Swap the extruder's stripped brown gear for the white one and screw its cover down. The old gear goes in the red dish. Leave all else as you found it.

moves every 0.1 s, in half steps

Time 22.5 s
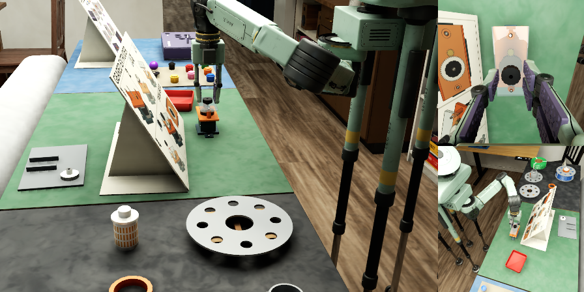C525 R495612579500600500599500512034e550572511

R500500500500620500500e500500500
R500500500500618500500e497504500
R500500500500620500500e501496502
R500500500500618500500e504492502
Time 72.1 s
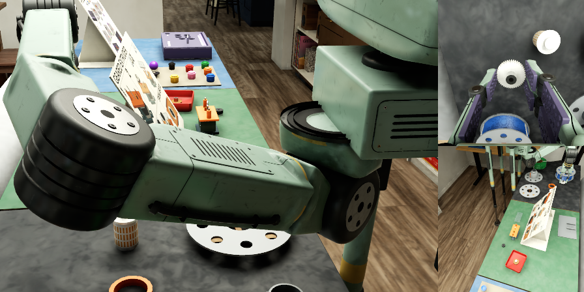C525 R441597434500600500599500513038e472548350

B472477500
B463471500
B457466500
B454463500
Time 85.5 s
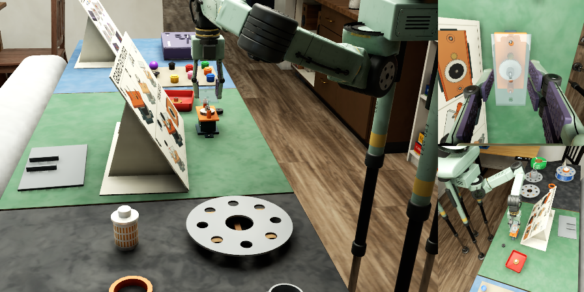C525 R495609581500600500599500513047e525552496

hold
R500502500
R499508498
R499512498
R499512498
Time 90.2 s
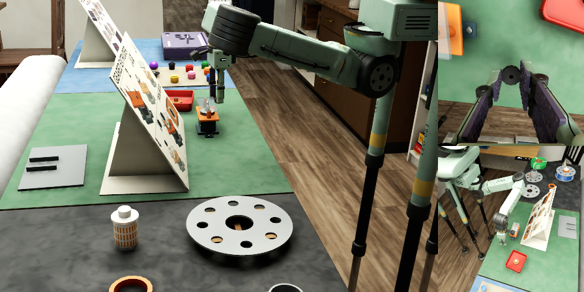C525 R503623612500600500474500597025e510556521

R484420433499412498500e527488441
R479430416499408498500e536490430
R479446409499410498500e545482428
R476464402499410498500e555474426
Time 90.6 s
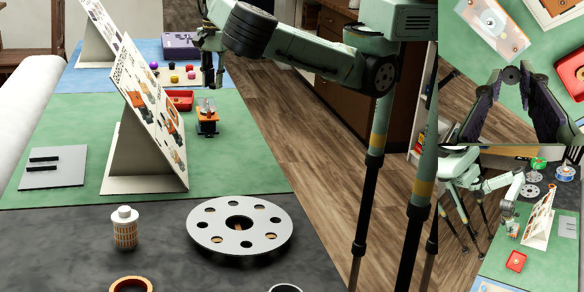C525 R498606594500600501415500553025e518553506

R478488408497418500500e556476430
R482512431497434500500
R490528463500454500500
R495522484500474500500
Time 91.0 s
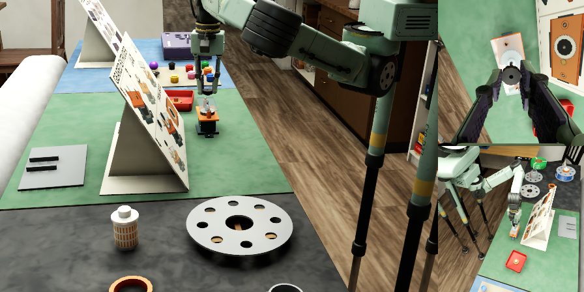C525 R495607580500600500400500507025e527549495

hold
R500500500
hold
R500502500
R501506502500494500500
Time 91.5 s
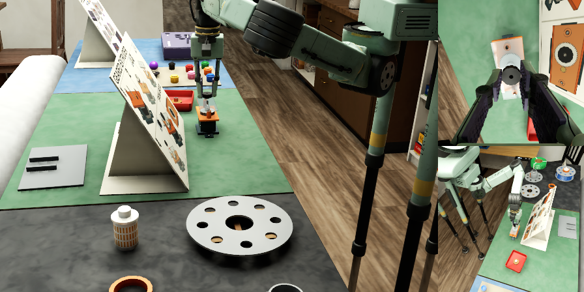C525 R495608579500600500400500503025e527549494

R503510500500488500500
R501510502
R500510500
R500512500
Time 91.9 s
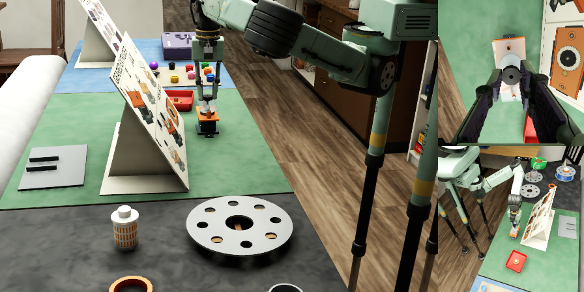C525 R495610579500600500400500497025e527549494

R500512500
R500508500
hold
R500504500
hold
R500504500500500500492
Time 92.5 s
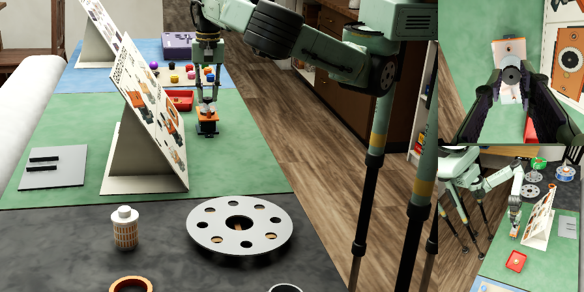C525 R495611579500600500400500497025e527550494

R500504500500530500500
R500504500500578500500
R500504500500610500500e480548497
R500506500500618500500
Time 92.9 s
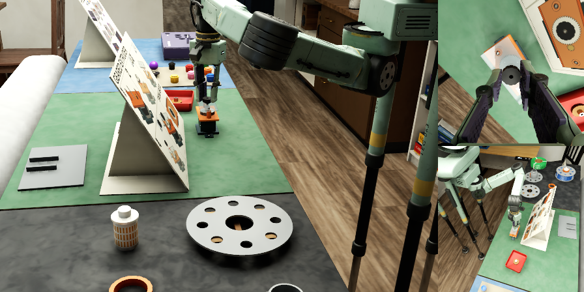C525 R495611579500600500410500544025e525555494

R501506502500620500500
R501506502500620500500e484546499
R501504502500622500500
R501504502500620500500e494518502
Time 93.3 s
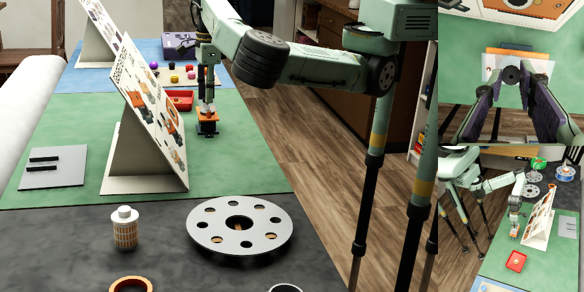C525 R495611579500600500488500599025e521564494

R501504502500622500500e497510500
R501504502500622500500e500500500
R501504502499622498500e500498500
R501506502499620498500
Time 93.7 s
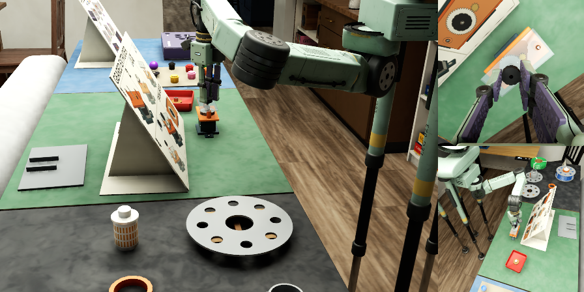C525 R495611579500600500569500572025e521564494

R501506502500624500500e500502500
R501506502502624499500e502498499
R503506500502622499500e503496498
R503506500500622500500e500502500
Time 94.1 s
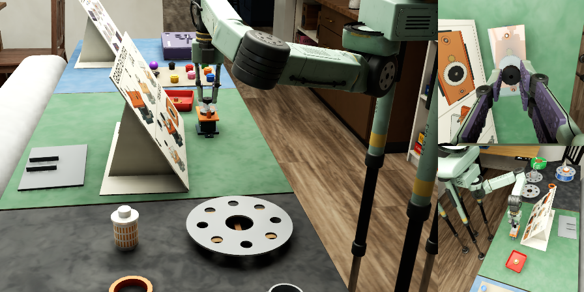C525 R495611579499600500600501492024e521564494

R503506500499620498500
R503504500499624498500e498502501
R503504500500624497500
R503506500499620498500e502496499
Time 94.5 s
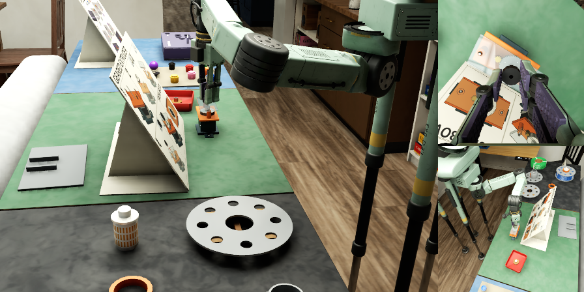C525 R495611579499600500564500423024e521566494

R503506500499620498500e502496499
R503506500499624498500e502496499
R503506500499624498500e500498500
R503506500499620498500
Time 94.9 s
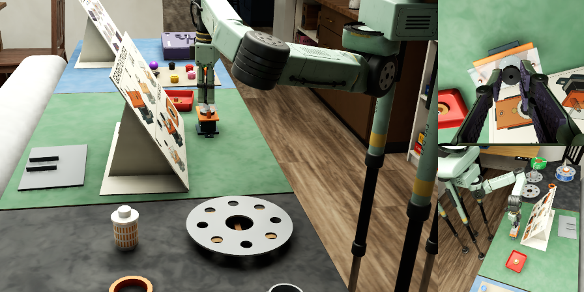C525 R495611579500600500470500405024e521565494

R503506500499620498500
R503506500499622498514
R502504499499562498509
R502504499500466500500
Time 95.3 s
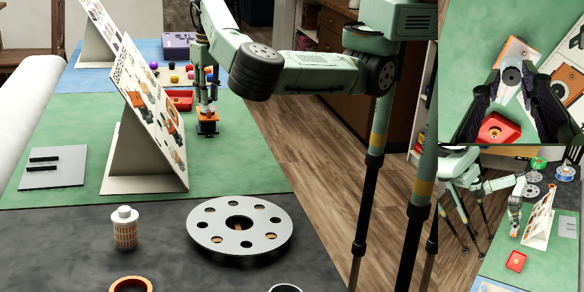C525 R495612579500600500424500435033e519571494

R500500500500402500500
R500500500500382500500
R500500500500378500500
R500500500500382500500e516454498
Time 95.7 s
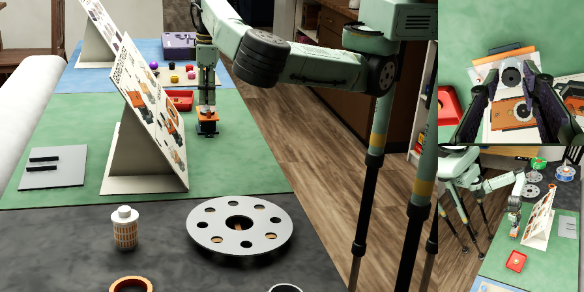C525 R495612579500600500499500400034e522564493

R500498500500380500500
R500498500500378500500
R500498500500378500500e513468501
R500500500500380500500e504490499
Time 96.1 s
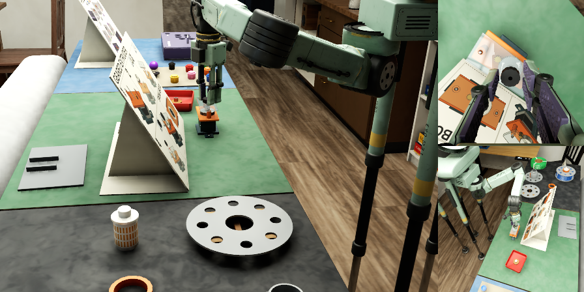C525 R495612579500600500577500437034e525554494

R500500500500382500500e502498499
R500500500500380500500e500502497
R500500500500380500500e502500499
R500500500500378500500e500502497
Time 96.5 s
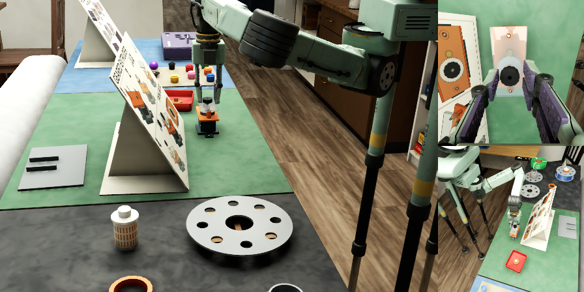C525 R495612579500600500598500522034e525554494

R499500498500382500500e502498499
R499500498500382500500e500502497
R500500500500380500500e500500500
R500500500500380500500e498504501
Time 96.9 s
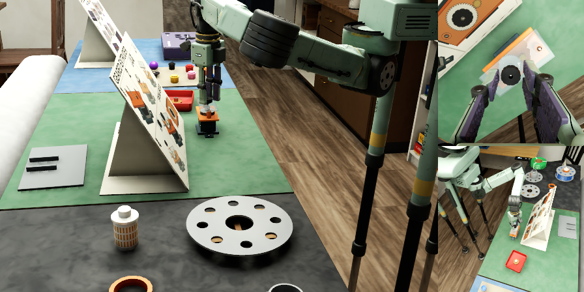C525 R495612579500600500546500589034e525554494

R500500500498378501500e500498503
R500500500498378501500e498502501
R500500500500380500500e501496502
R500500500500382500500e500500500
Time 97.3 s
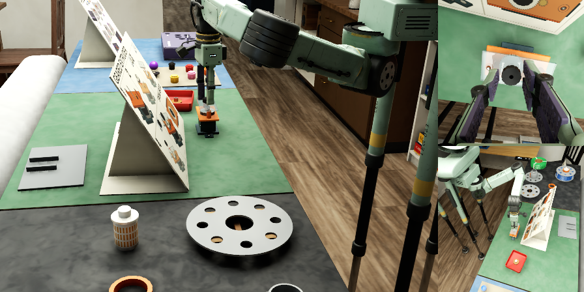C525 R495612579500600500459500591034e525554494

R500500500500378500500e500498500
R498500501500380500500e498502501
R500500500500380500500
R500500500500384500500e515464504
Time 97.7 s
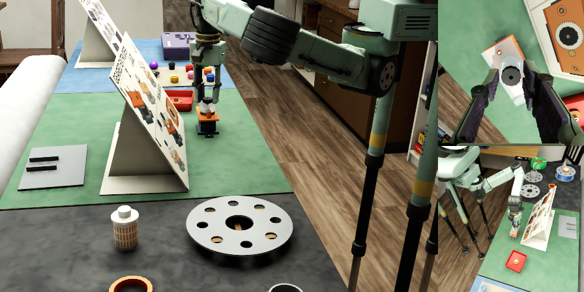C525 R495612579500600500403500526034e526553494

R500498500500410500500
R500500500500460500500
R500500500500490500500
hold
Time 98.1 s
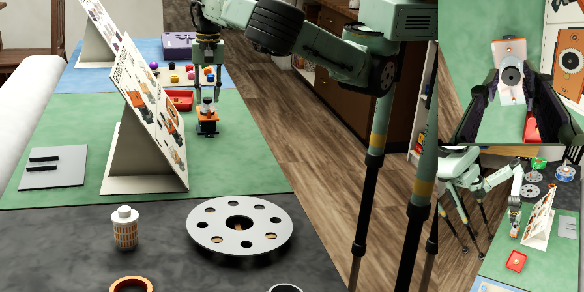C525 R495612579500600500400500496034e528548495

R500500500500500500484
R500500500500504500500
R500500500500508500500
R500500500500538500500
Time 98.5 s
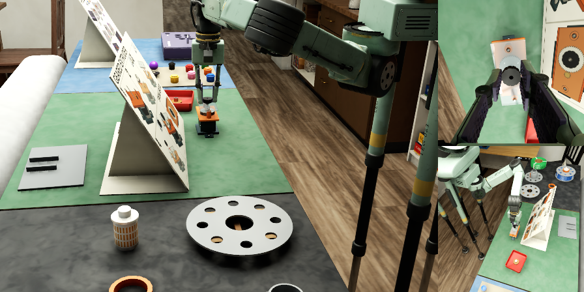C525 R495612579500600500400500502025e528548495

R500500500500582500500e484538495
R500500500500610500500
R500500500500620500492
R500500500500620500500
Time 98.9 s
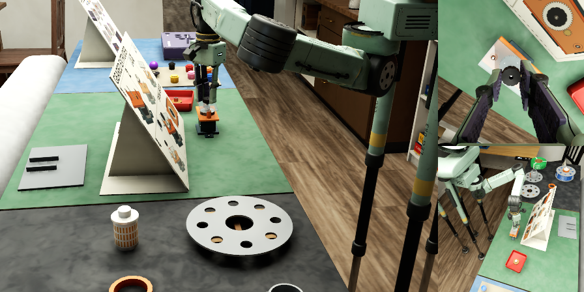C525 R495612579500600500425500566025e524557494

R500500500502618499500e484546499
R501500502500618500500
R501500502500620500500
R501500502500618500500e497508502
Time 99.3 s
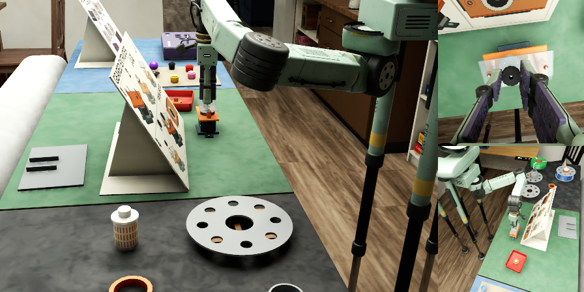C525 R495612579500600500513500599025e521565494

R500500500499616498500
R500500500499620498500e501492502
R502500499500618500500e502498499
R502500499500620500500e500504497
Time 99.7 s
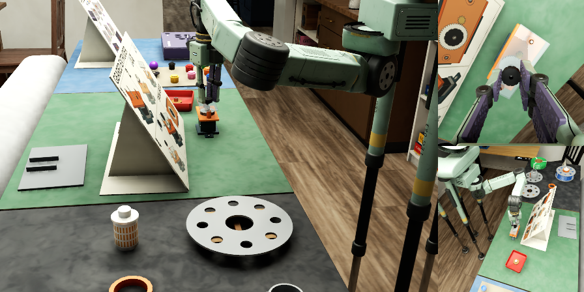C525 R495612579500600500585500552025e521565494

R502500499500620500500e501496502
R502500499500618500500
R502500499499620498500e501492502
R502500499499622498500
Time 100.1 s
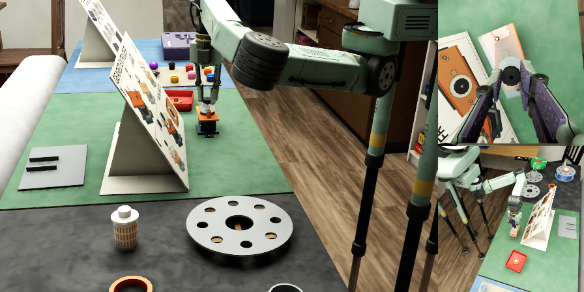C525 R495612579500600500594500467025e521565494

R502500499500616500500e500502500
R502500499500620500500e502498499
R502500499500620500500e500500500
R502500499500620500500e501494502
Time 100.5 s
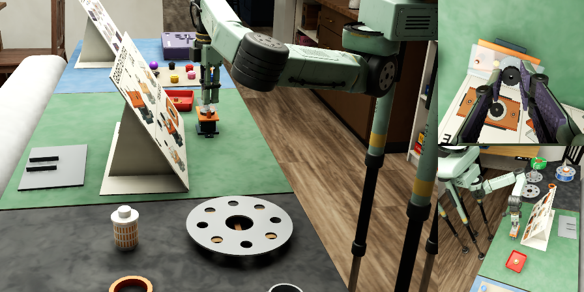C525 R495612579500600500544500410025e521566494

R502500499500618500500
R502500499500618500500e500502500
R500500500500620500500e502496499
R500500500500618500500
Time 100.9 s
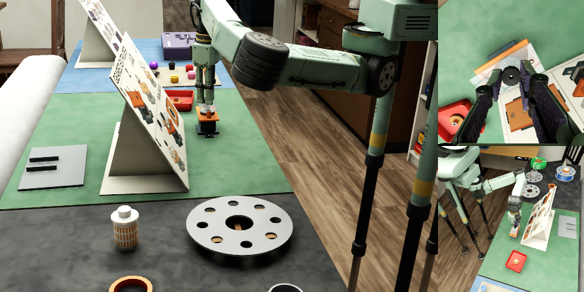C525 R495612579500600500449500414025e521565494

R500500500500620500515
R500500500500558500509
R500500500500462500500
R500500500500400500500
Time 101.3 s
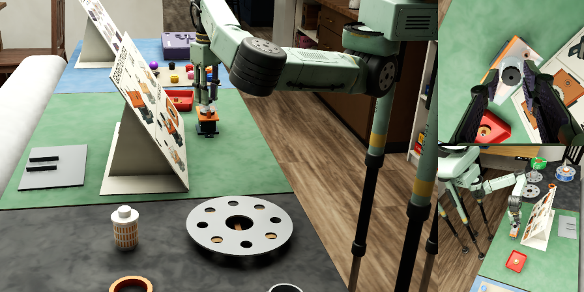C525 R495612579500600500438500422034e520568494

R500500500500380500500
R500500500500380500500
R500500500500380500500e516456498
R500500500500382500500
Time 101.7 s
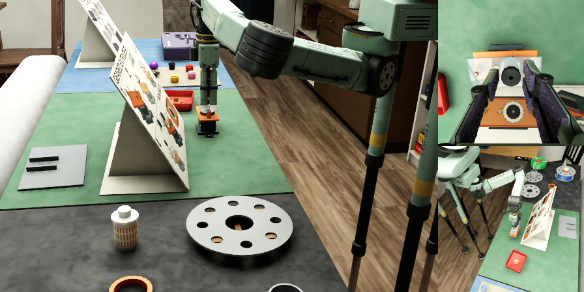C525 R495612579500600500522500402034e523560494

R500498500500378500500
R500500500500380500500e509482499
R500500500501378502500e506490498
R500500500501382502500e500504497
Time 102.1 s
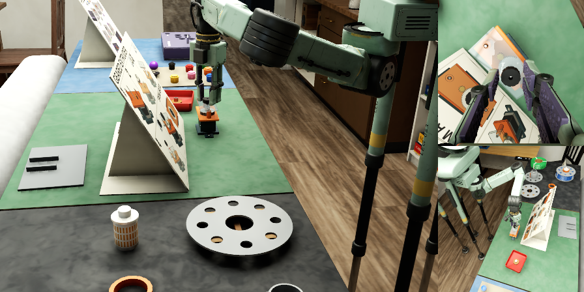C525 R495612579500600500584500446034e525554494

R500498500500382500500e502496499
R500500500500380500500e497506500
R500500500500380500500
R500502500500382500500e499504498
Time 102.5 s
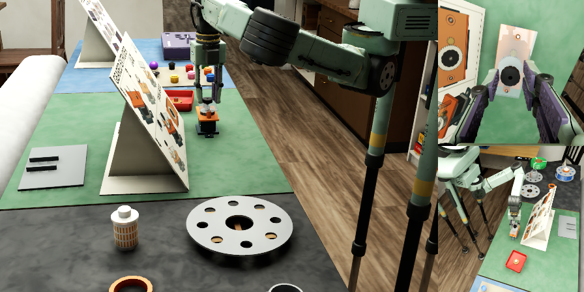C525 R495612579500600500591500542034e525553494

R499500498500380500500e500500500
R500500500500382500500e497508500
R500498500500380500500e503496500
R500500500500380500500e498504501
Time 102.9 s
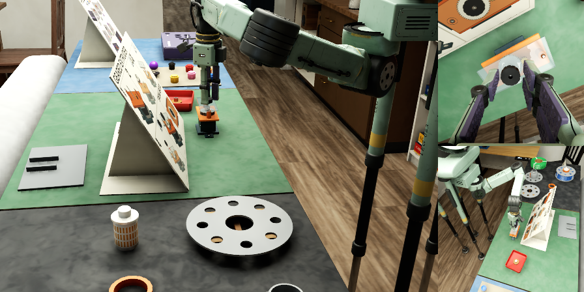C525 R495612579500600500525500597034e525554494

R500500500500380500500e503494500
R500500500500378500500e497504500
R500500500500380500500e502496499
R500500500500378500500e499504498
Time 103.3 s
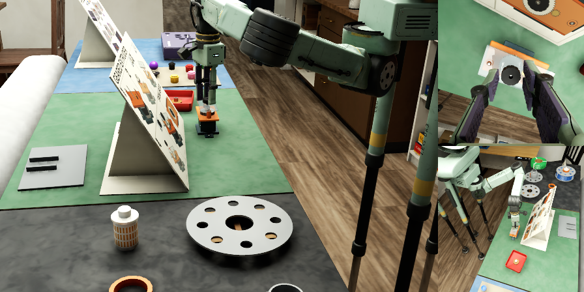C525 R495612579500600500450500586034e525554494

R500500500500380500500e503494500
R500500500500382500500
R500500500500378500500e507482503
R500500500500412500500e497506500
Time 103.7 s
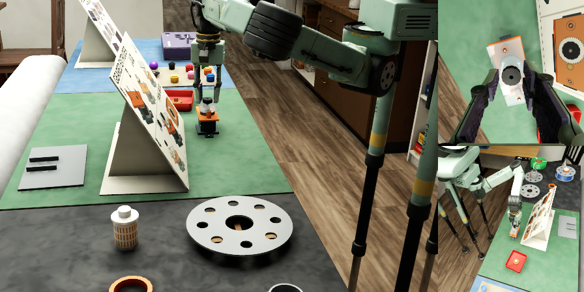C525 R495612579500600500400500505034e527551494

R500500500500462500500
R500500500
R500500500500500500500
R500500500500500500484
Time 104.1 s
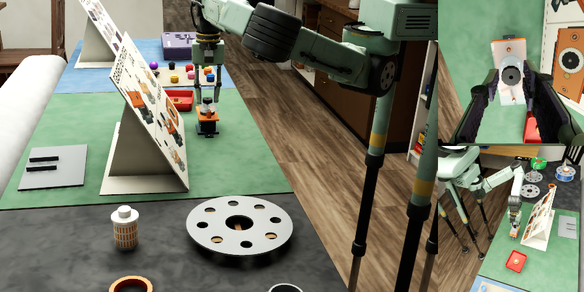C525 R495612579500600500400500497034e526551494

R500500500500502500500
R500500500500506500500
R500500500500538500500
R500500500500582500500
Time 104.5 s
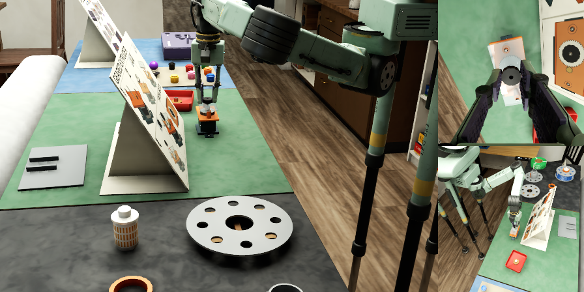C525 R495612579500600500401500517025e526553494

R500500500500610500500e483546497
R500500500500618500492
R500500500500620500500
R500500500500618500500
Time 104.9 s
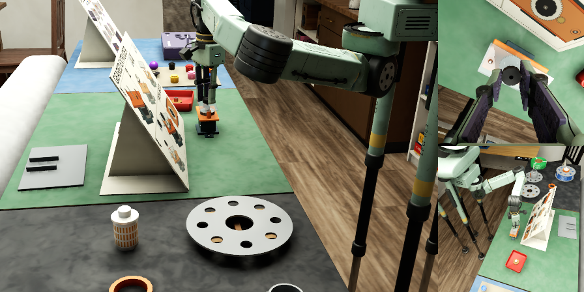C525 R495612579500600500440500580025e523562493

R500500500499620498500
R500500500500620500500e497508500
R500500500500620500500
R500500500500620500500e501492502
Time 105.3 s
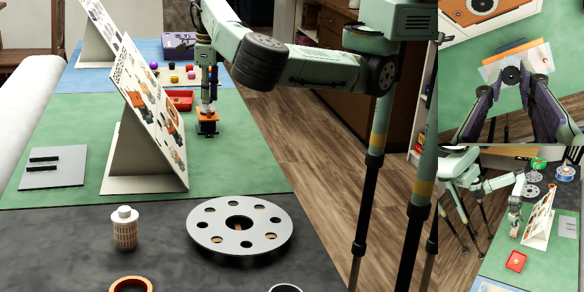C525 R495612579500600500535500594025e521566494

R500500500500620500500
R500500500500620500500e500500500
R500500500500622500500e501496502
R503500500500618500500
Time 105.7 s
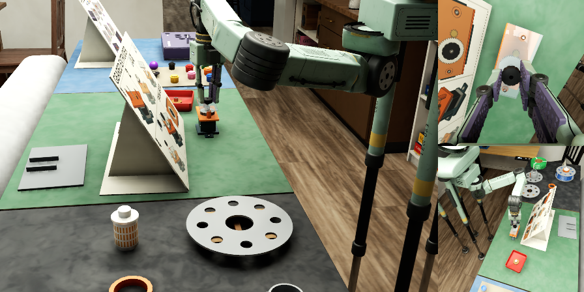C525 R495612579500600500595500532025e521565494

R502500499500620500500e501496502
R502500499500620500500
R502500499500618500500e500498503
R502500499500622500500e501494502
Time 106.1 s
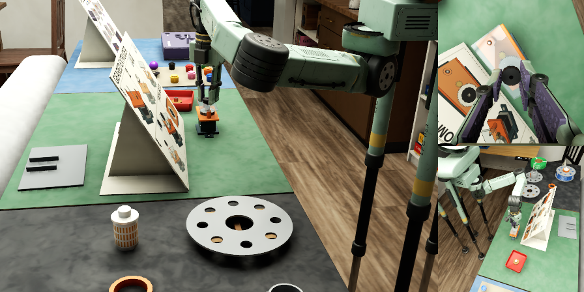C525 R495612579500600500590500456025e521566494

R502500499500618500500e500500500
R502500499500618500500e501494502
R502500499500618500500
R502500499500620500500e500500500
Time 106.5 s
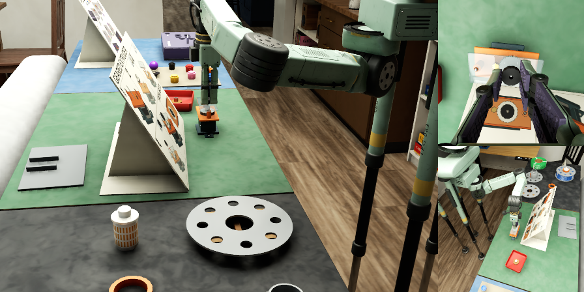C525 R495612579500600500523500403025e521566494

R502500499500620500500e500500500
R502500499500618500500e497512500
R502500499500620500500e500502500
R500500500500616500514e500500500
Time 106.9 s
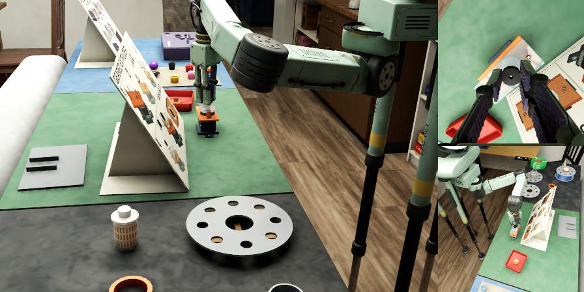C525 R495612579500600500438500421025e521566494

R500500500500558500509
R500500500500464500500
R500500500500400500500
R500500500500380500500
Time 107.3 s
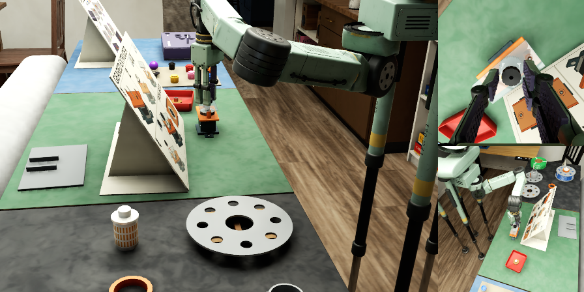C525 R495612579500600500455500411034e522563494

R500500500500378500500
R500500500500380500500
R500498500500382500500
R500500500500380500500e506486501
